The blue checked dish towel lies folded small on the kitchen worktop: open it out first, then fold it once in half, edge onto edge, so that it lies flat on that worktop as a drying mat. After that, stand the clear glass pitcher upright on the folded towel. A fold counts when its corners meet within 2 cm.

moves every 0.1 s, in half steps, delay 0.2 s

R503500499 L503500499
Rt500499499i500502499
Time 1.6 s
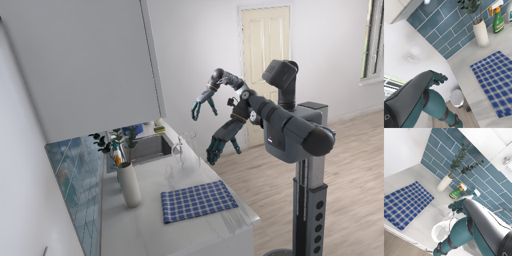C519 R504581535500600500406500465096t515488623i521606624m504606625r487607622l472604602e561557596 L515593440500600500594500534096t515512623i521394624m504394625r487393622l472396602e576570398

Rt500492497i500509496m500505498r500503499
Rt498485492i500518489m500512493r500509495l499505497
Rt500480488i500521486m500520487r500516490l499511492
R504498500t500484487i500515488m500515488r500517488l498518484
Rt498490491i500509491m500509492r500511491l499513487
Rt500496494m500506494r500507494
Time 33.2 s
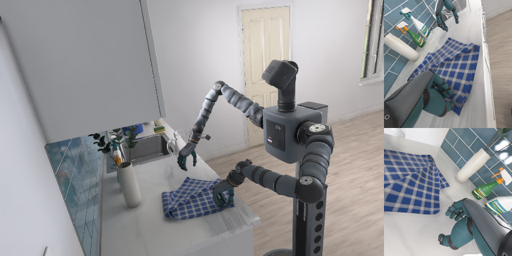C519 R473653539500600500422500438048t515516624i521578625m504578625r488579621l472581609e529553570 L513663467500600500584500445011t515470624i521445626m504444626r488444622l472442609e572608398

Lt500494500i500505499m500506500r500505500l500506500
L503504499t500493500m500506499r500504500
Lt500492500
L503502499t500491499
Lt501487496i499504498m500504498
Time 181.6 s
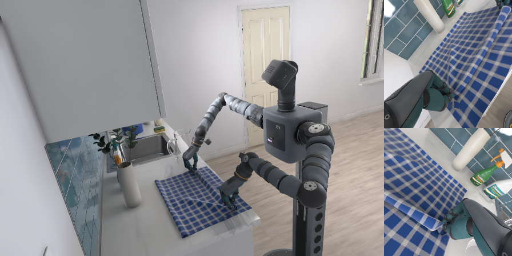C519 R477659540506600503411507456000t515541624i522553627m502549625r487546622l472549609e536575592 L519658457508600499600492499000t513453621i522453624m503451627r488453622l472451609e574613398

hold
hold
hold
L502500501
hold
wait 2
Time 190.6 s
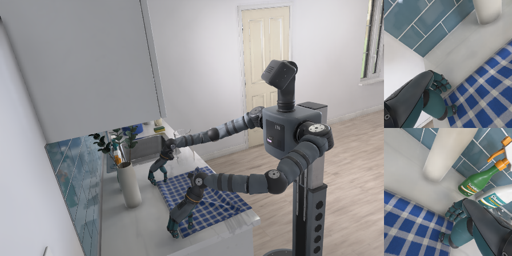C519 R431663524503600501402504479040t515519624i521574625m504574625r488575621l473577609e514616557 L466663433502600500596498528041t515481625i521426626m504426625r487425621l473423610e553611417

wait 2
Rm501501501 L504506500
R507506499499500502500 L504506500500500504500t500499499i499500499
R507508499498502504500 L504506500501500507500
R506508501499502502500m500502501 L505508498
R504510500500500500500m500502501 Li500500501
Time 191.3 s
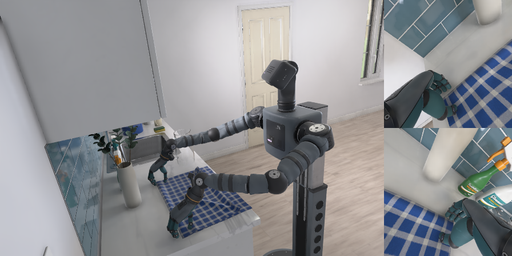C519 R430664524502600501402502479039t515519624i521574625m504573625r488575621l473577609e515617557 L466663433500600500596500528041t514482624i521426625m504426625r487425621l473423610e554611417

R504510500
hold
Lt501498501
Rt501500500
Rt501503500i500498500m500498500r500497500l500497500 Li500505500m500503500r500503500l500502500
Rt501505500i500496500m500496500r500495500l500495500 Lt500495500i500506500m500505500r500505500l500504500
Rm500495500 Li500507500
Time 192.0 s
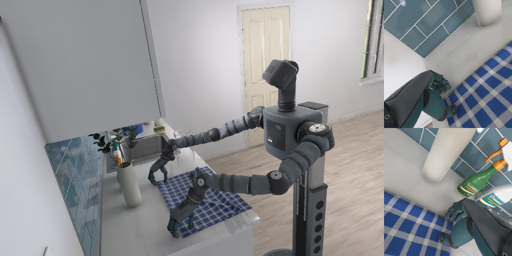C519 R431664524500600500402500479039t515520624i521574625m504574625r488575621l473577609e515617557 L466663433499600500596501528040t515481624i521426626m504426625r487425621l473423610e554612416

Ri500496500m500496500r500495500l500495500 Lt500495500i500507500m500505500r500505500l500504500
Rt500505500i500496500m500496500r500495500l500495500 Lt501495500i500507500m500505500r500505500l500504500
Rm500496500r500495500l500495500 Lt501495500i500507499m500505500l500504500
R504512500t500505500i500496500m500496500r500495500l500495500 Lt501494500i500507500m500505500r500505500l500505500
Rt501506500i500496501m500496501r500495500l500495500 Li500506500m500505500r500505500l500505500
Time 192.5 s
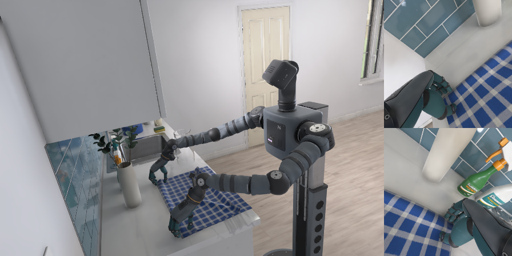C519 R431664524501600500402501479032t515522624i521569625m504568625r488568621l473570609e515617557 L466663433499600500596501528029t514478625i521436626m504433625r487432621l473429610e554612417

Rt501502500m500496501r500495500l500495500 Lt500494500i500505500m500505500l500506500
Ri500495500m500496500r500495500l500495500 Lt500493500i500507500m500505500r500505500l500506500
Ri500493500m500495500r500495500l500495500 Lt500493500i500507500m500505500r500505500l500506500
R504510500i500493500m500495500r500495500l500495500 Lt501498500i500508499m500505500r500505500l500506500
Ri500493500m499495500r500495500l500495500 L504508500i500507498m500506500r500505500l500506500
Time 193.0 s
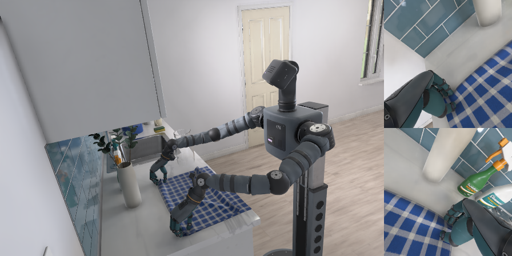C519 R431664524501600500402501479024t514523625i521564626m504562625r488560622l472562609e515617557 L466663433499600500596501528017t514474625i521444626m504440625r487439621l472437610e554612417

R504512500i500492499m499495500r500495500l500495500 Lt501498499m500506499r500505500l500506500
Ri500492499m500495500r500495500l500495500 Lm500506500r500505500l500506500
Ri500493499m500495500r500495500l500495500 Lm500506500r500505500l500506500
R505510503i500494499m500495500r500495500l500495500 Lm500505500r500505500l501505499
Ri500495499m500495500 Lt501488498i500504499m500502499r500505500
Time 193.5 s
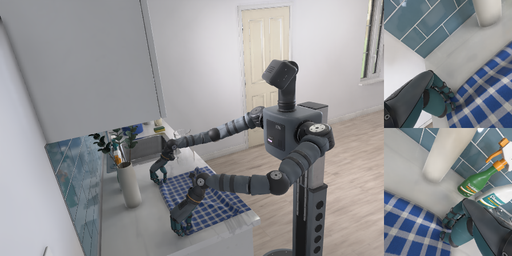C519 R430664524501600500402501479016t514522625i521553626m504554625r488552622l472554609e515617557 L466663433499600500596501528011t514475625i521451625m504447625r487447622l472446610e554612416

Rt501506499i500498499m500499500 L505510498t502475493i499511495m500504497
R506512501t502521495i499492497m501497498 Lt504463485i498518491m501508495
Rt503534489i498486493m501494496 L505508498t505464483i497519490m501509495
Rt505539484i498482491m501492495
Rm500492496 Lm500509495
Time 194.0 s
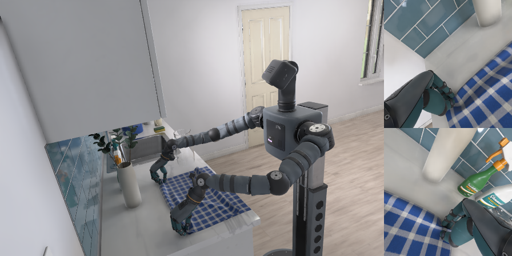C519 R431664524501600500402501479006t515526624i521547624m504549625r488547622l472549609e515617557 L466663433498600500596502528000t515466624i522453625m504452625r487453622l473451609e554612416

Rt504535484i496482490m500490495
Ri497481490 Lt503468484m498510495
Rt504535484m502489496
hold
Rt504536484
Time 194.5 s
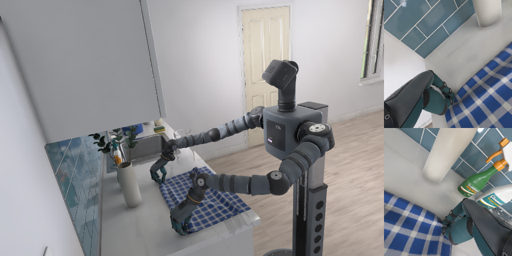C519 R430664523500600500402500479000t515533623i521547625m503547625r488547622l472549609e515617557 L466663433498600500596502528000t516463623i521452625m508452625r487453622l473451609e554612416

Rm502490495 Lt503468484
Rt504536483
Rt504536483
Rm500489494
hold
R507506504 L507504499
R509494505 L511492501498500499500
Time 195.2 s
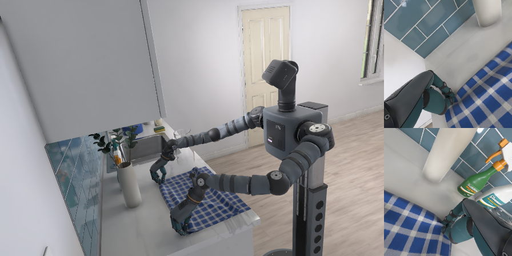C519 R430664524500600500402500479000t516533624i521548625m505548625r488547622l472549609e515617557 L466663433498600500596502528000t516463623i521452625m508452625r487453622l473451609e554612416

R513482505 L512480502
R514470503 L514470503
R514466503 L513466505
R512466502 L512470504
R509476500 L509478500
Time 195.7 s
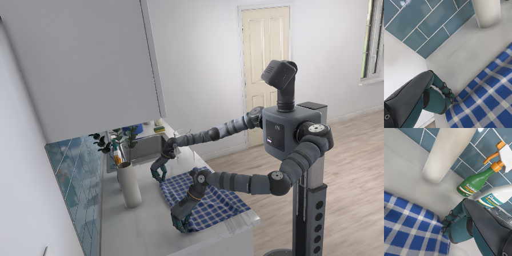C519 R432661524501600500402501479000t515534624i521548625m502547625r488547622l472549609e515617560 L467661433499600500596501528000t517461623i521455624m508452625r487453622l473451609e555610414

R505488498 L507490499498500499500
hold
hold
hold
L503498499
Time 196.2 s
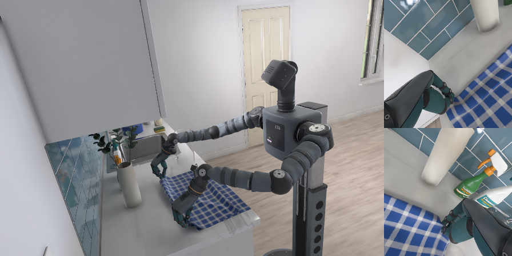C519 R433656524501600500402501479000t515534624i521548625m502547625r488547622l472549609e515615562 L469655434499600499596501528000t517461623i521453624m508452625r487453622l473451609e556609413

hold
R512490502501498503500 L510488503
R524476506500500504500 L520474506501502503500
R535460511500500504500 L531456510500502504500
R543448513499500506500 L540444514498502504500
R547444513499500506500 L544436516498504504500
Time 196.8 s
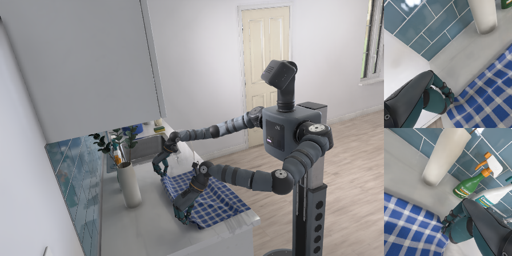C519 R436652525499600500402499479000t515534624i521548625m502547625r488547622l472549609e517615565 L471651435498600499596502527000t516461623i521453624m508452625r487453622l473451609e557608412

R548442516499500506500 L544434516498504504500e513472480
R548440516497500505500 L544434516498504504500e512468481
R549440514497498505500 L545436517500504504500
R551438515499498506500 L545434517500504504500
R550436517499498506500 L547432518500504504500
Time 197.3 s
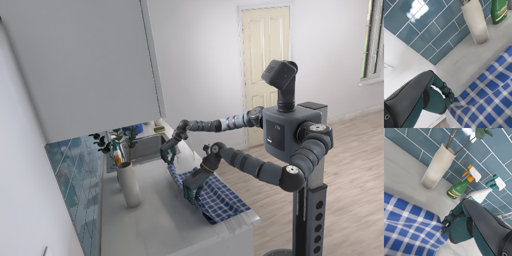C519 R448637529492600499403492479000t515534624i521548625m502547625r488547622l472549609e523611578 L482634439493600497597507524000t516461622i521453624m508452625r487453622l473451609e561601405

R550434517498498504500 L548430516500504504500
R550434517498498504500 L548432516500504504500
R550436517497498505500 L548432516500504504500
R552436518499498506500 L547432518500506504500
R552436518500498504500 L547432518499506506500e506466497
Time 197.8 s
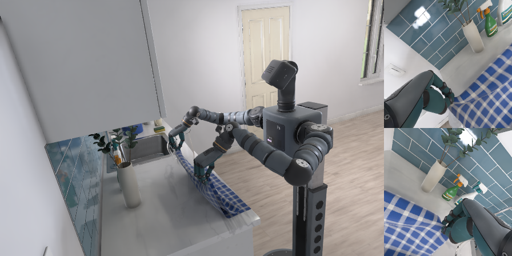C519 R461619534486599497404486477000t515534624i521548625m502547626r488547622l472549609e529605588 L494615444488599497597513521000t516461623i521453624m508452625r487453622l473451609e565594401

R550436517498498504500e511484513 L548434516499504506500e505462498
R550436517497498505500 L548434516500504504500e504464502
R551438515499498506500 L548432516500504504500e503464504
R550436517499498506500 L549430519500504504500e510450503
R550436517498498504500 L549432519500504504500e523436499
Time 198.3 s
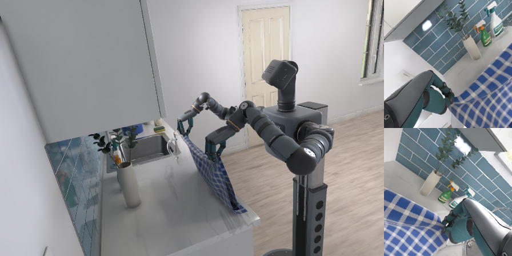C519 R474602539481598495405480476000t515534624i521548625m502547626r488547622l472549609e535598594 L506597449482598497597518516000t516461623i521453624m508452625r487453622l473451609e567585400

R548440516498498504500 L546436515500504504500e530436500
R544444514500498504500 L541442512500504504500e521452502
R535456511 L533454511500504504500e516466504
R524470506499500502500 L523468508e519470503
R514482503499500502500 L514482503e515478501
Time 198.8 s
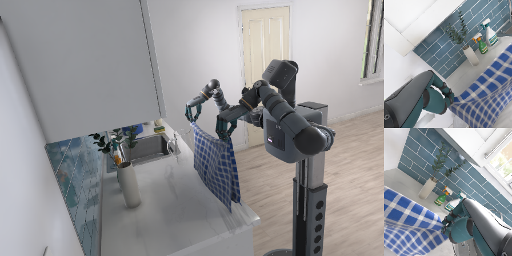C519 R486586544476597494406475475000t515534624i521548625m502547626r488547622l472549609e537593596 L518579454477597498596523512000t516461623i521453624m508452625r487453622l473451609e572570401

hold
hold
hold
hold
hold
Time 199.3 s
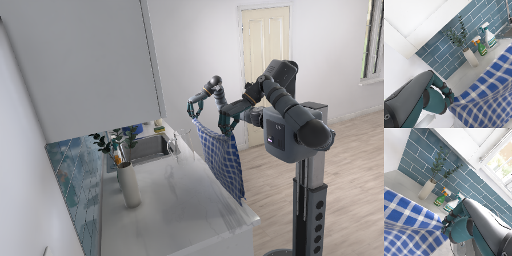C519 R488583544476597494407475475000t515534624i521548625m502547626r488547622l472549609e536592595 L520576455476597498596524512000t516461623i521453624m508452625r487453622l473451609e575565401

hold
R504500497
hold
hold
hold
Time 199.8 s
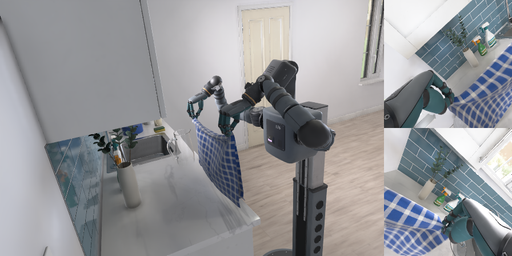C519 R488583544476597494407475475000t515534624i521548625m502547626r488547622l472549609e536592595 L520576455477597498596524512000t516461623i521453624m508452625r487453622l473451609e575565401

hold
hold
hold
hold
hold
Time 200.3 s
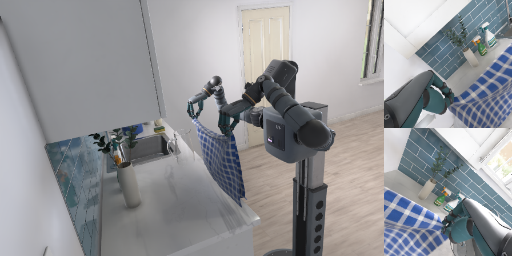C519 R488583544476597494407475475000t515534624i521548625m502547626r488547622l472549609e536592595 L520576455477597498596524512000t516461623i521453624m508452625r487453622l473451609e575565401

hold
hold
hold
hold
hold
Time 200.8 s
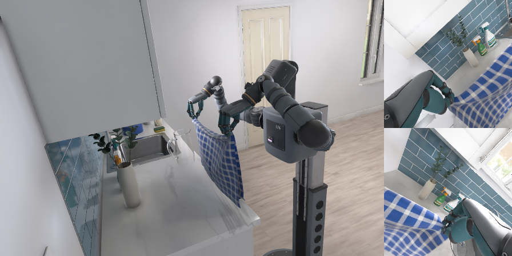C519 R488583544476597494407475475000t515534624i521548625m502547626r488547622l472549609e536592595 L520576455477597498596524512000t516461623i521453624m508452625r487453622l473451609e575565401

hold
hold
hold
hold
hold
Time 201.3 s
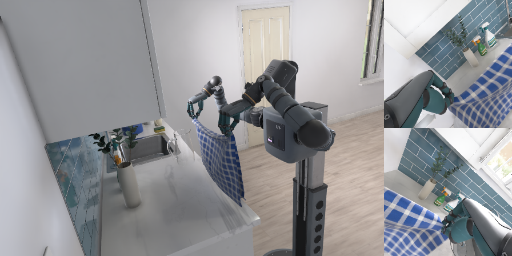C519 R488583544476597494407475475000t515534624i521548625m502547626r488547622l472549609e536592595 L520576455477597498596524512000t516461623i521453624m508452625r487453622l473451609e575565401

hold
hold
hold
hold
hold
hold
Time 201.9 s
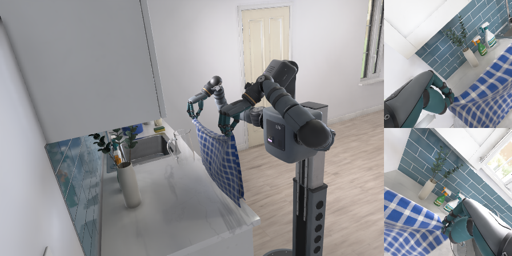C519 R488583544476597494407475475000t515534624i521548625m502547626r488547622l472549609e536592595 L520576455477597498596524512000t516461623i521453624m508452625r487453622l473451609e575565401

hold
R503520499 L507520499
R501542498500498500500 L507544499498500499500
R496552495 L500556496497498501500
R488552493 L488558489497494501500
R477552488500500500500 L474558484500494500500
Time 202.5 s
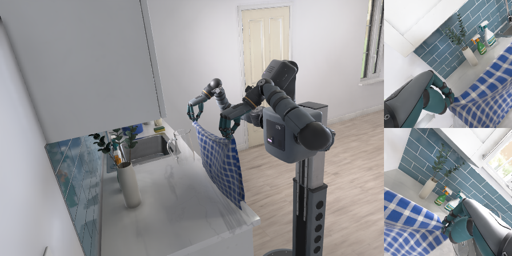C519 R488588544476597494407475474000t515534624i521548625m502547626r488547622l472549609e542592599 L520581455477597497597523512000t516461623i521453624m508452625r487453622l473451609e575567400

R465552484501502498500 L462558482500496500500
R456552481 L452558479501496498500
R451552481501502498500 L447558477501496498500
R452552479 L445558476500496500500
R450552478501502498500 L447558477500496500500
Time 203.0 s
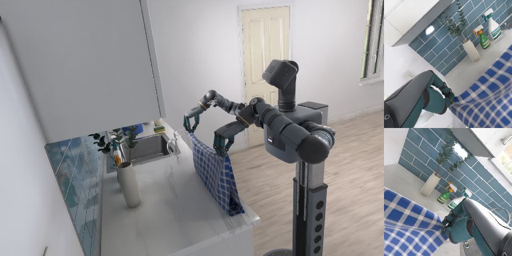C519 R479602541477597494406476475000t515534624i521548625m502547626r488547622l472549609e545592601 L511597451478597496596523516000t516461623i521453624m508452625r487453622l473451609e573576398

R452552479 L447556477501496498500e487528502
R452552479501500498500 L445556476
R450552478501502498500 L445558476502496501500
R450554478 L447558477502496501500
R450552478503502499500 L444558477500496500500
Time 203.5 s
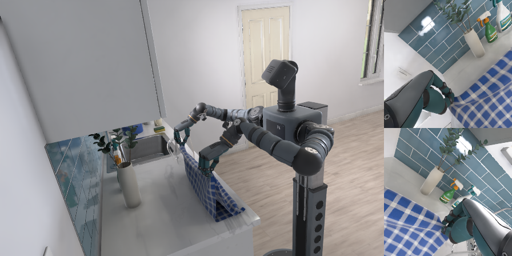C519 R465617536480598495405479475000t515534624i521548625m502547626r488547622l472549609e535602594 L495613445480598495596521519000t516461623i521453624m508453625r487453622l473451609e569585398

R451552481 L444558477500496500500
R449552480500502500500 L447558477
R450554478 L447558477502498501500
R452552479501502498500 L447558477502496501500e474522525
R452552479501504498500 L447558477
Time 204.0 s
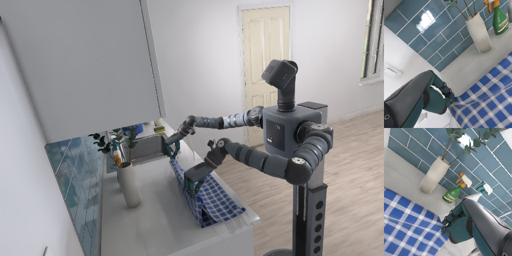C519 R450633530482598497404481477000t515534624i521548625m502547626r488547622l472549609e527611584 L479630439481598495595519523000t516461622i521453624m508453625r487453622l473451609e564594402

R449550480500504500500 L446556478499496502500
R450550478498504499500 L446558478
R450552478 L446558478499498502500
R452550479500502500500 L449556477500496500500
R457544482500504500500 L454548480501496503500
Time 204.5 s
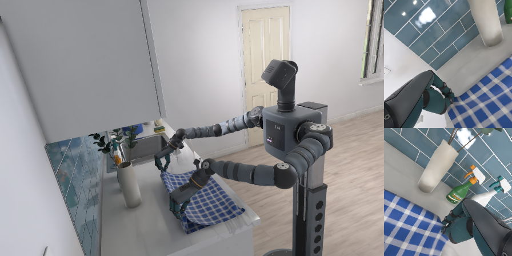C519 R435648525484599497403484480000t515534624i521548625m502547626r488547622l472549609e520617571 L463647433482598495595519525000t516461622i521453624m508453625r487453622l473451609e557601410

R463536485500506500500e476490442 L461540484499498506500
R471530487502506501500e481488447 L469532486495500509500
R476524490501508503500e483488450 L474526489495500509500
R488514493 L488512493
L501502498
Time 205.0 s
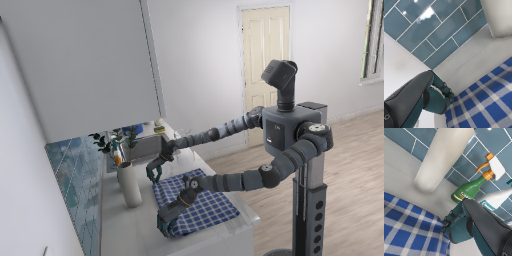C519 R423660521486599498403486483000t515534624i521548625m502547626r488547622l472549609e514616557 L450660428480598493594521527000t516461622i521453624m508453625r487453622l473451609e550608422

hold
L506500501499500502500
hold
hold
hold
